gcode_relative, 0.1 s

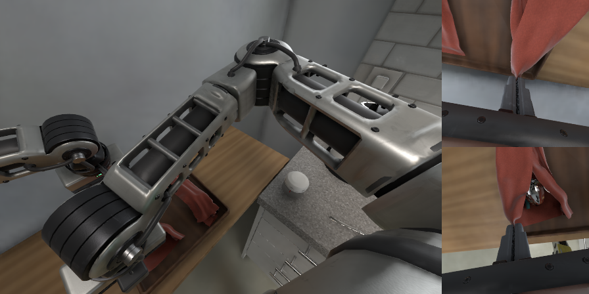R 233 99 89, 12 23 -96, 40 -90 -17, 2. L 447 152 79, 30 18 -94, -40 92 5, 2. Base. Head -22 45. Camera 116 -31 449, 66 -27 -71, -37 -93 0

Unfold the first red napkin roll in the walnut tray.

T1 G91 G1 X1.2 Y-2.1 Z-0.8 A-0.3 B-0.3 C-0.2 S0.0
T2 G91 G1 X2.1 Y-4.0 Z-2.8 A-0.5 B-0.2 C0.0 S2.4
